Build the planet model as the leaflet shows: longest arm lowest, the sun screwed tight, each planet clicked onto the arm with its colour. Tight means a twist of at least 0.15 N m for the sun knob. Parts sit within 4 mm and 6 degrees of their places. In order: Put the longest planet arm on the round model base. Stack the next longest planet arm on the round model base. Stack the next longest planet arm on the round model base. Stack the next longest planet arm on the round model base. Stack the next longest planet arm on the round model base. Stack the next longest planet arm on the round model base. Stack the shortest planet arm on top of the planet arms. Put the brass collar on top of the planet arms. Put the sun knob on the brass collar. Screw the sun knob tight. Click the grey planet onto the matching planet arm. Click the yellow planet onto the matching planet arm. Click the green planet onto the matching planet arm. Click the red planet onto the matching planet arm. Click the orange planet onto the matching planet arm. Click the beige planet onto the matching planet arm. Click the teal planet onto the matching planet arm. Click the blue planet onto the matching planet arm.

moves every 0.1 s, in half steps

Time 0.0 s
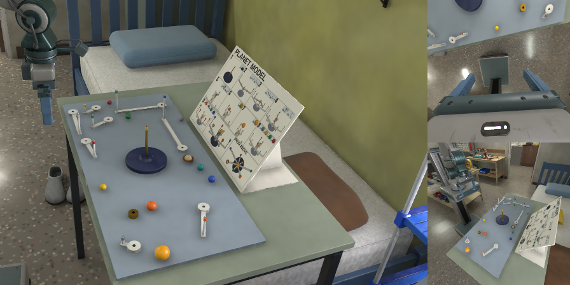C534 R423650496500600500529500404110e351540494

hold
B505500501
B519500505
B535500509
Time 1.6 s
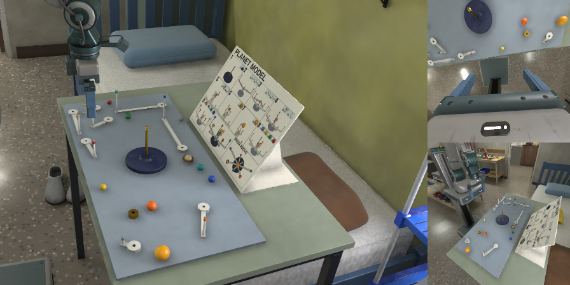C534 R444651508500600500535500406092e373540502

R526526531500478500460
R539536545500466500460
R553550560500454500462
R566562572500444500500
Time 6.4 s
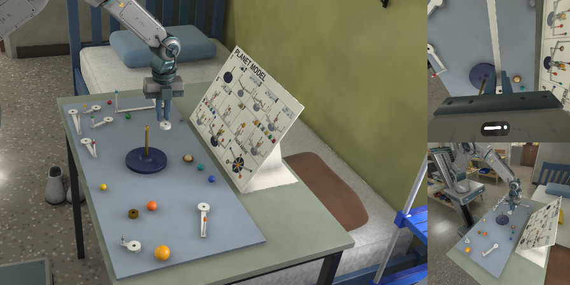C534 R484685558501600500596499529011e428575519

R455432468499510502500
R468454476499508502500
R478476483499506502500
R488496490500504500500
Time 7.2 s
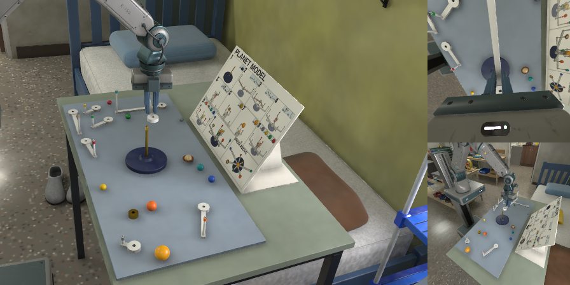C534 R477679553500600500597500524011e420565515

hold
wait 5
R494502494
R487504488
R483506480
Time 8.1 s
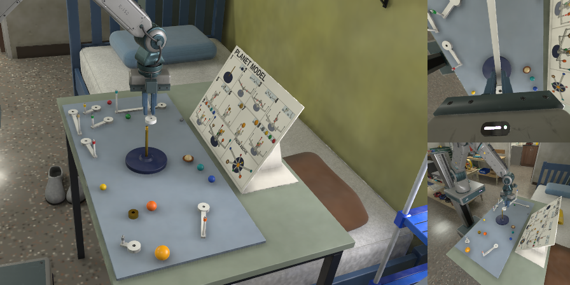C534 R475679552500600500597500524011e419564515

R483508480
R487512488
R493514496
R498514499
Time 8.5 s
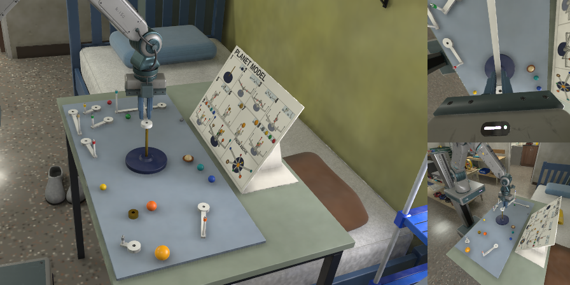C534 R473682549500600500597500524011e419564514

R500512500
R500506500
hold
hold
R500510500
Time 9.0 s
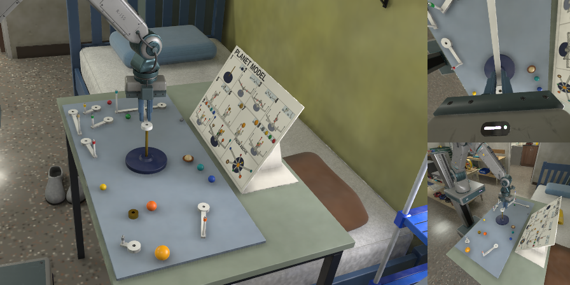C534 R473683549500600500597500524011e419565514

R500526500
R500546500
R500562500
R500570500
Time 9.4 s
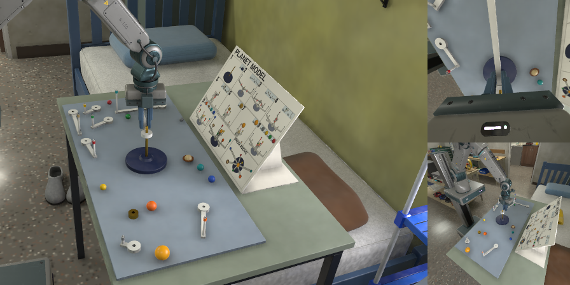C534 R473692549500600500597500524011e423569516

R498572499
R498566499
R498556499
R498540499
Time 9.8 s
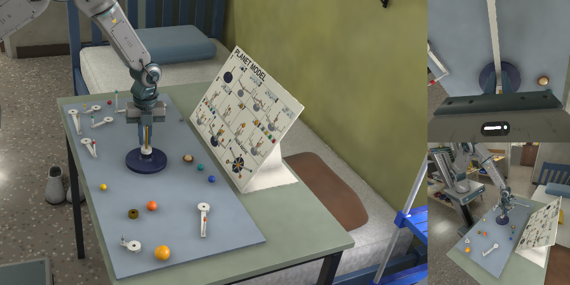C534 R473705549501600500597500524011e429577519

R500524500
hold
R498502499
hold
hold
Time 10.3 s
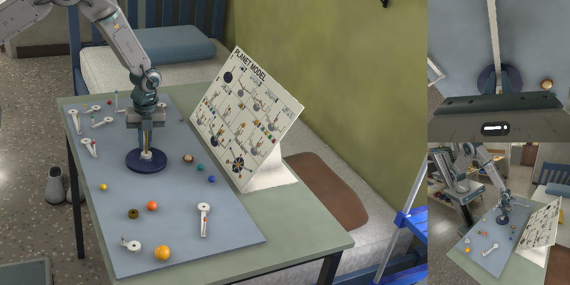C534 R473708549501600500597499524011e431579519

R498500499499502502515
R498500499499502502511
R500500500
hold
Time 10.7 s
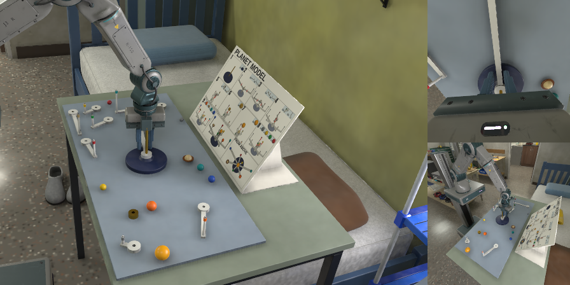C534 R473708549500600499597500523022e431579520

hold
hold
R500490500
R500474500
R499450504501498498500
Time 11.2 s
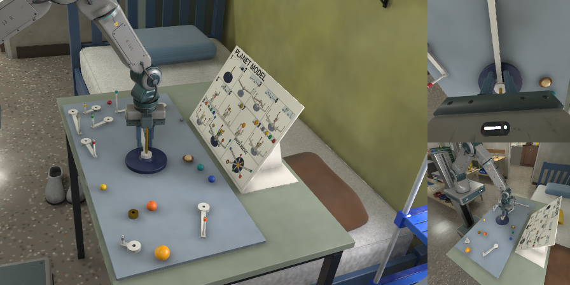C534 R473705549500600500597500523022e430577519

R499430510500492500508
R500420529500478500500
R499424552502462501500
R495440584500440500500
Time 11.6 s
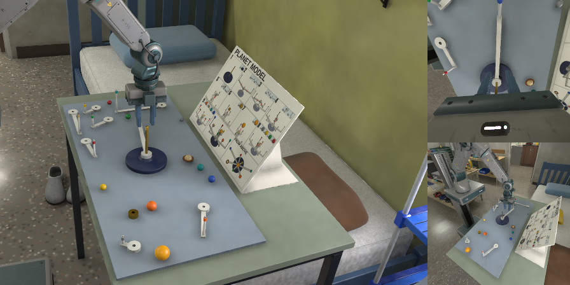C534 R473690557500600500591500542030e424570517

R494458609500422500500
R493472625499410502500
R492474629499406502500
R492474629500406500500
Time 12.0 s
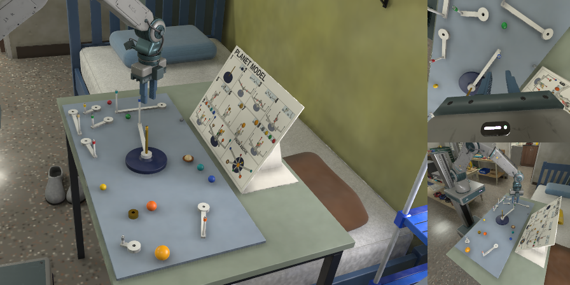C534 R471683582500600499548501588030e426574524

R491476631502406501500
R493484627502408501500
R494496622502412501500
R495520605501424498500
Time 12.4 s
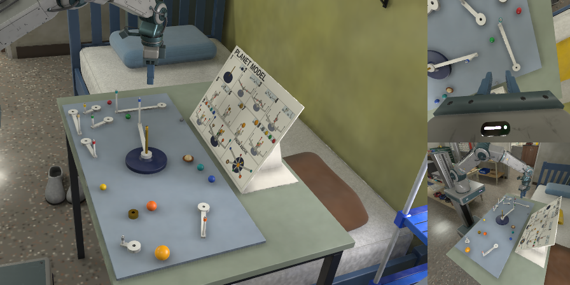C534 R470681608499600500486500599030e429586536

R495546584501440498500
R496570555500458500500
R498582535502474501500
R499586516
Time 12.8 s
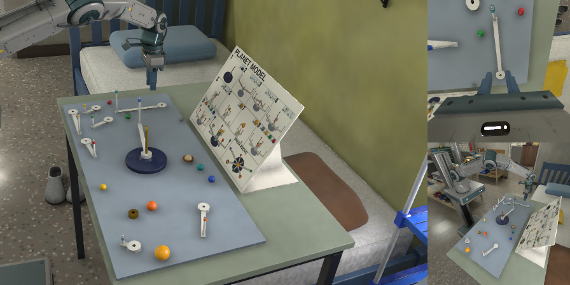C534 R469695619499600500460500592030e432600546

R500578506502496499500
R500556500
R501534498
R501516498
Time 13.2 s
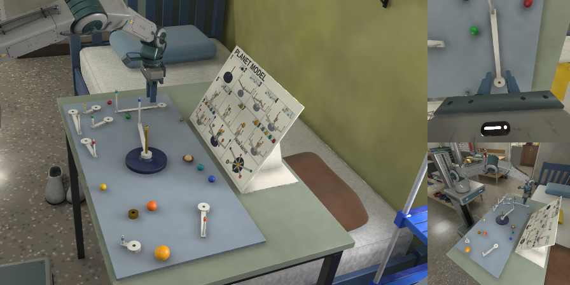C534 R470705619500600500459500591030e433607549

hold
R500502500
hold
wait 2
R500506500
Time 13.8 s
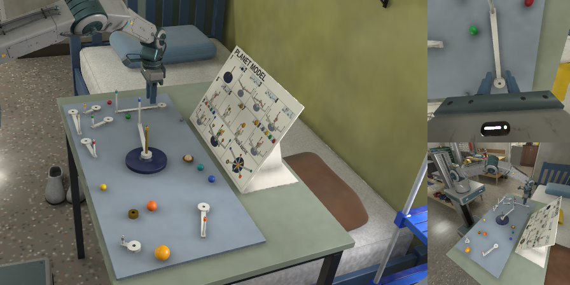C534 R470706619500600500460500591030e433608549

R499514498
R499526498
R499532498
R498528499
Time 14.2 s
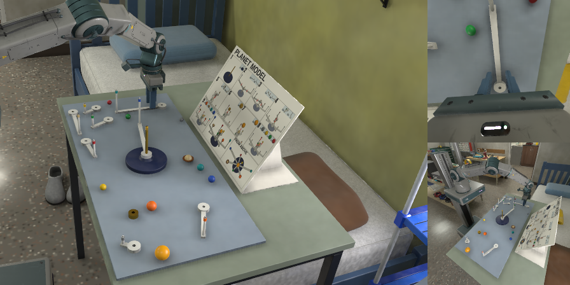C534 R469711619500600500460500591030e434611549

R498520499
R500510500
hold
hold
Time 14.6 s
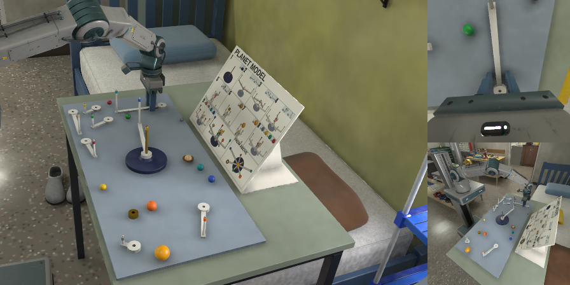C534 R469713619500600500460500591030e434612550

R501500498500502500470
hold
hold
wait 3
R500488500
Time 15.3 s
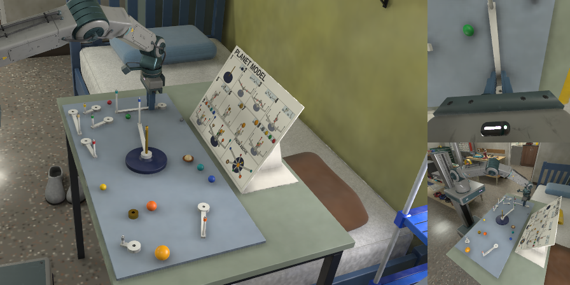C534 R469713618500600500460500592011e434612550

R501474498500504500500
R503462484500522500500
R505458468500544500500
R511464455500564500500
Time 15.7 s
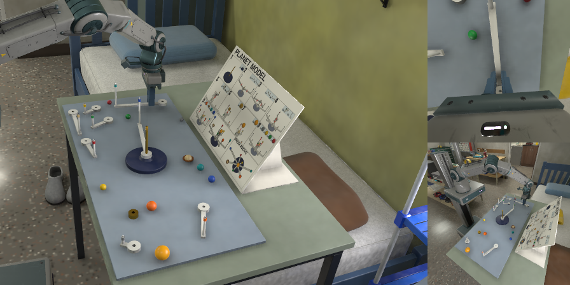C534 R470707615500600500475500597011e433606547

R512472447499576502500
R513478443498582501500
R514478441498584499500
R511478443498584499500
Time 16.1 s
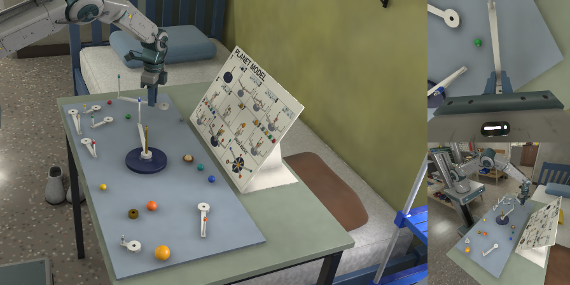C534 R472702604500600500530500595011e432596542

R512478441500586500500
R514478441500586500500
R514476441500584500500
R513476443500584500500
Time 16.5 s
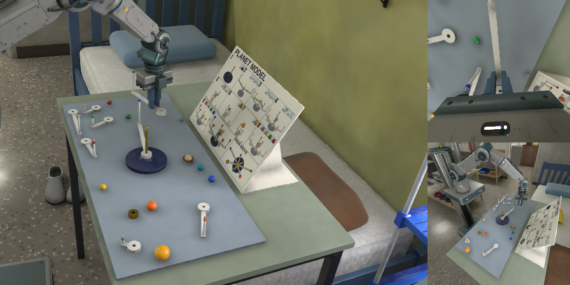C534 R475697592500600500579500561011e429587537

R511478443499584502500
R511478443499584502500
R513478443498584499500
R513478443498584499500
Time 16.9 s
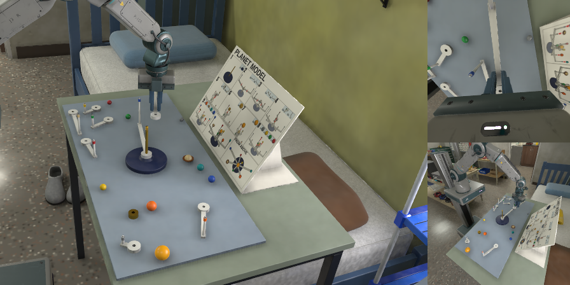C534 R478693581500600500600500505011e426580534

R513478443500584500500
R512478441500584500500
R513476443500584500500
R511478445500584500500
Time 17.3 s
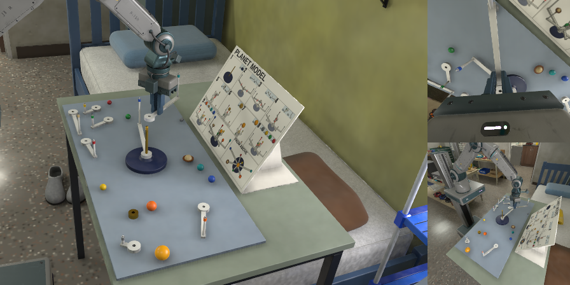C534 R480688569500600500585500448011e423574532

R513480443498584501500
R514478441498582501500
R514478441500582500500
R512478441501584498500
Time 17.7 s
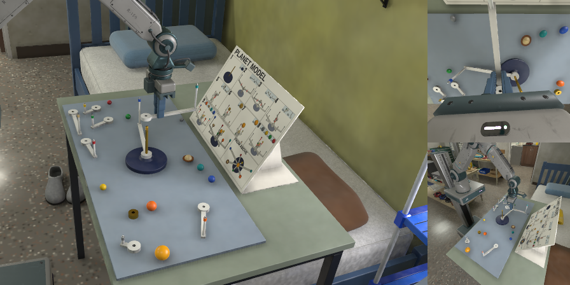C534 R483684557500600500542500409011e420570530

R512478441500584500500
R513478443500584500500
R513478443498584499500
R513478443498584499500
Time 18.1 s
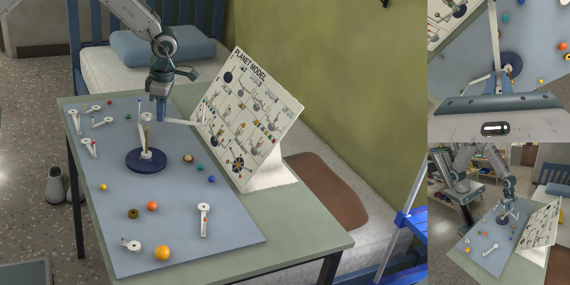C534 R485680545500600500483500402011e417567529

R512480445500582500500
R511484449500576500500
R510490455500564500500
R506504473500542500500
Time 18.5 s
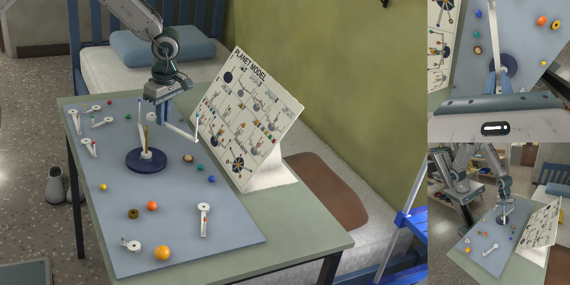C534 R487676535500600500435500424011e416566529

R502514488500520500500
R501514496
hold
R500502500500500500500
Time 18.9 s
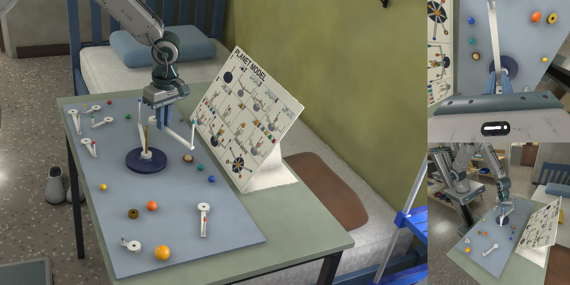C534 R488678533500600500428500431011e417567529

hold
hold
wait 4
R492502498
R483504495
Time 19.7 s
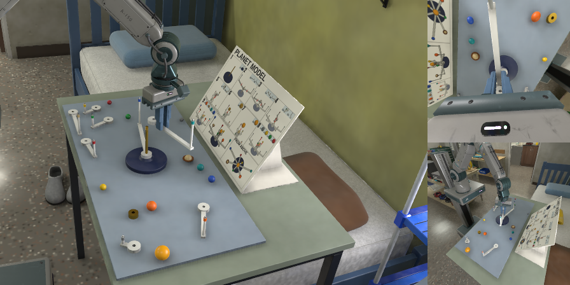C534 R487679533500600500428500431011e417567529

R477508493
R475510492500502500500
R485512495
R492514498
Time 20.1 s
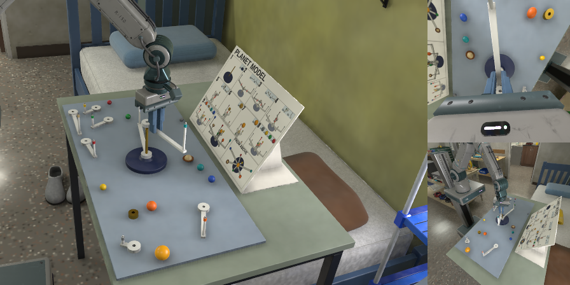C534 R483681532500600500427500431011e416566528

R498514499
R500512500
hold
hold
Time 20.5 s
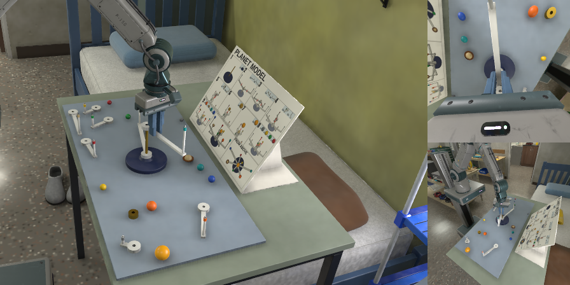C534 R483683532500600500427500431011e417567529

hold
R500510500
R500522500
R500542500
R501556498
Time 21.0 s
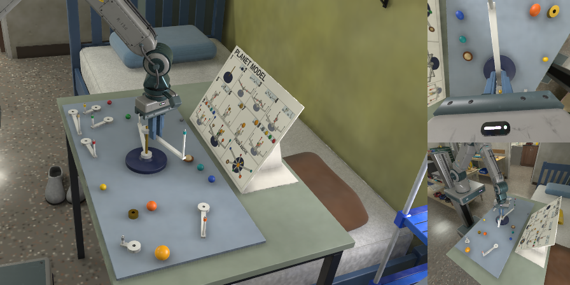C534 R483688532500600500427500431011e419569529

R501566498
R500566500
R500560500
R500550500
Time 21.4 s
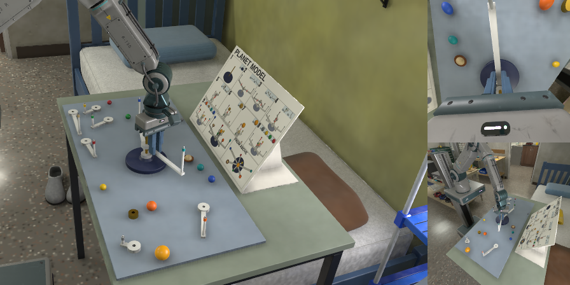C534 R483701532500600500427500431011e425576530

R500534500
R500520500
hold
hold
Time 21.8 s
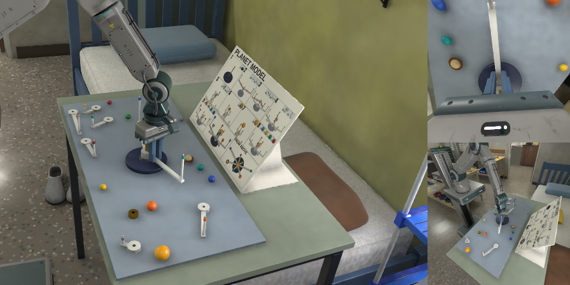C534 R483706532500600500427500431011e427579531

hold
R499502498500500500514
R499502498500500500511
hold
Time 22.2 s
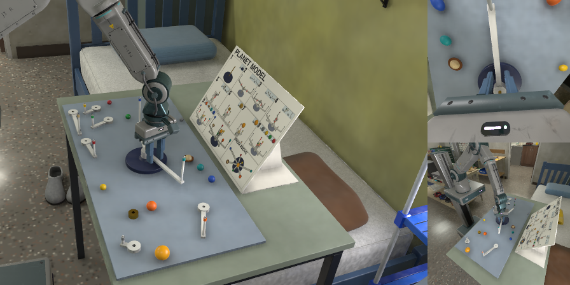C534 R483706532500600500427500431022e427579530

hold
hold
hold
R500488500
R500474500
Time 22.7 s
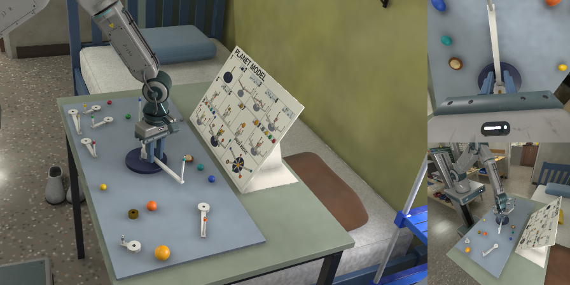C534 R483705532500600500427500431022e427579530

R500450500
R500430500
R499414502500498500500
R496408505500494500500
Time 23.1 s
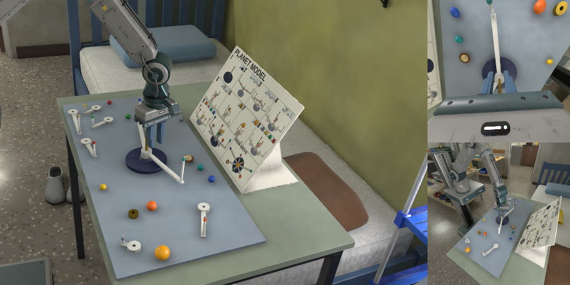C534 R483690532500600500428500431022e421571529

R486408512500484500500
R474414523500468500528
R455438539500446500500
R440466553499428502500
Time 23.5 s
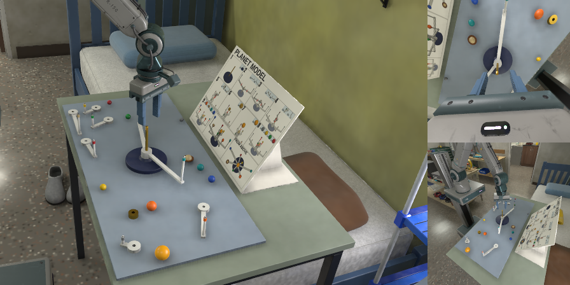C534 R476675538500600500450501413050e410561527

R424498565499412502500
R418520571500402500500
R412534576500396500500
R412536576500396500500
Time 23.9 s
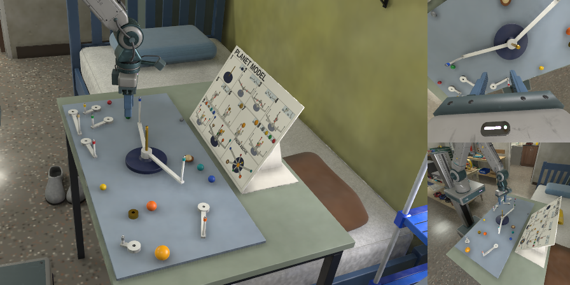C534 R459679553500600500518500402050e404556528

R414536576500396500500
R413536574499398502500
R413538574499398502500
R415538574502396501500
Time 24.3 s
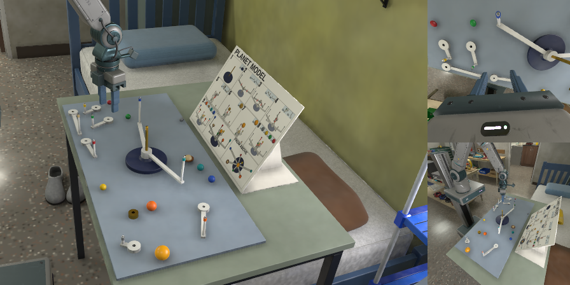C534 R441686568500600500579500439050e402557532

R412538576502396501500
R413538574500396500500
R414538576500398500500
R415536574499398502500
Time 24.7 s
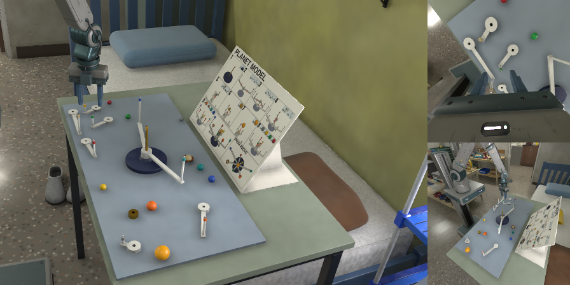C534 R424694584500600500600500508050e402561540

R417534573499400502500
R421534568502406501500
R435534556502424501500
R450530539500442500500
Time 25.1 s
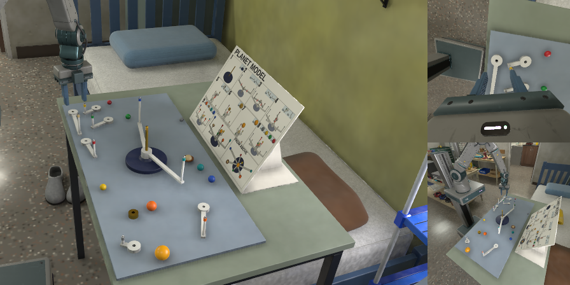C534 R409701597500600500577500564050e402567550

R474526523500466500500
R488522511
R498516501502498501500
hold
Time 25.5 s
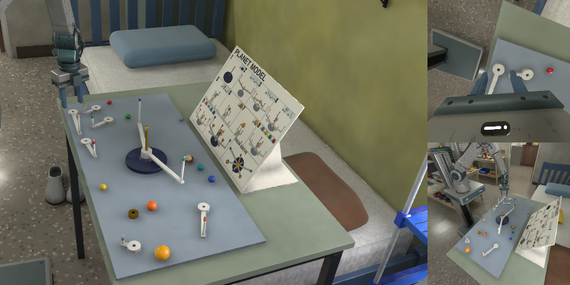C534 R406705599500600500569500572050e402571554

R501502498500500500500
hold
R500500500
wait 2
R500506500
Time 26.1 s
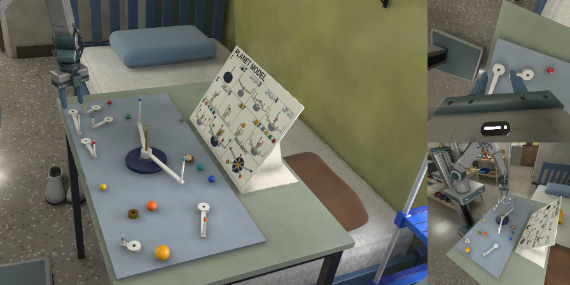C534 R406706599500600500569500572050e402571554

R500514500
R500526500
R500534500
R500530500
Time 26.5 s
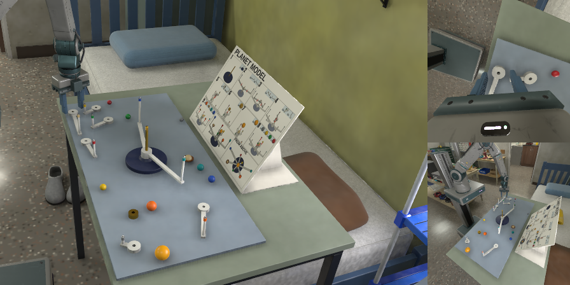C534 R406711599500600500569500572050e403574557

R500520500
R500508500
hold
R500500500
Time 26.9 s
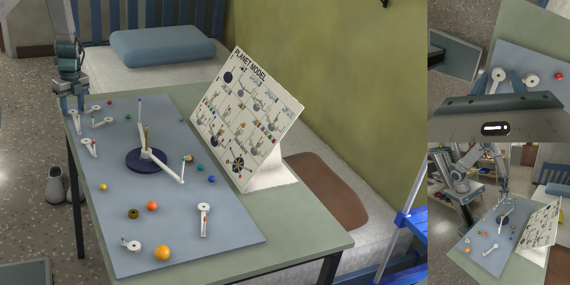C534 R406713599500600500569500572050e403576559

R500500500500500500460
R500500500500500500460
R500500500500500500465
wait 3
R500490500
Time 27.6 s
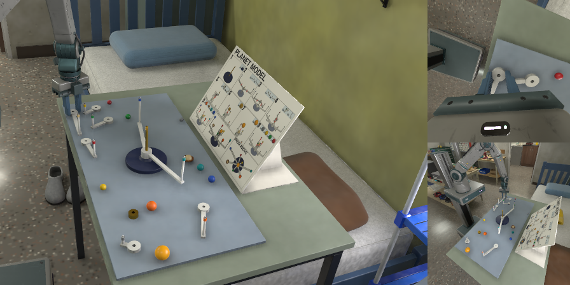C534 R406713599500600500569500572029e403576559

R500476500
R503452497500504500500
R509436490500512500500
R525428478500528500500
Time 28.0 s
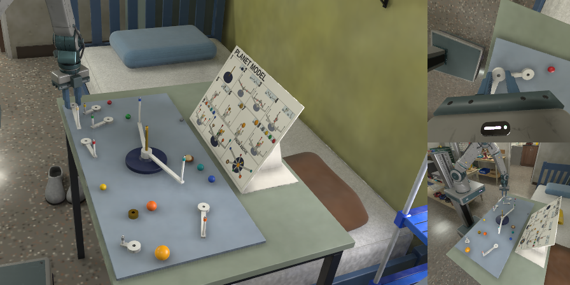C534 R407704598500600500572500570029e402570553

R543432463500548500500
R564444446500570500500
R579456434500586500500
R587462428499594502500
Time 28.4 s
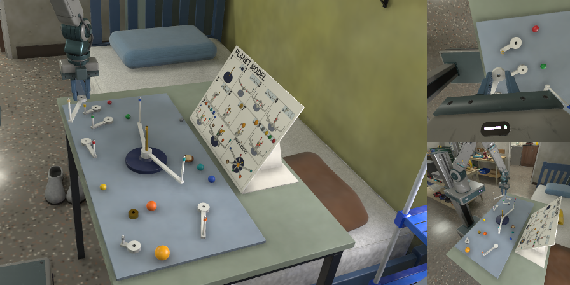C534 R419693588500600500595500531029e401561541

R589462429499596502500
R589462429498596499500
R587462428498594499500
R587462428498594499500
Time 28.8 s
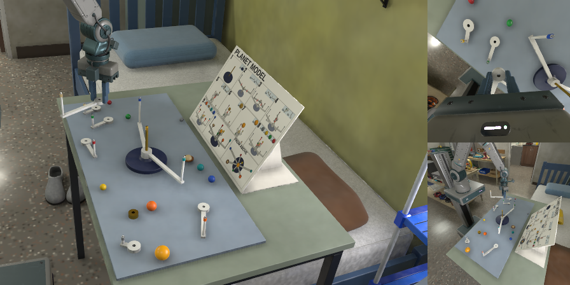C534 R437685573500600500593500464029e402557532

R587464428500596500500
R589464429500596500500
R587464428498594499500
R587462428498594499500
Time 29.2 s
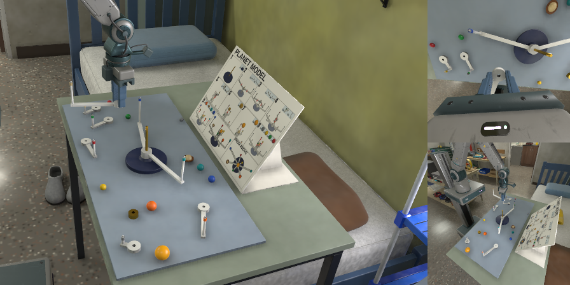C534 R455677558499600500550501413029e403555527

R586464430498594499500
R581466435500588500500
R570472442500576500500
R556482454499560498500
